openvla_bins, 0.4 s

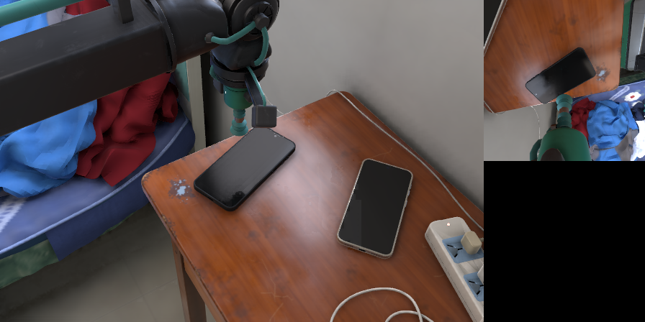R -4 -43 711, -1 67 75, -86 38 -35, 40. Camera 1334, 1 -66 -75

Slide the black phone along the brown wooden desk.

129 128 141 128 128 128 255
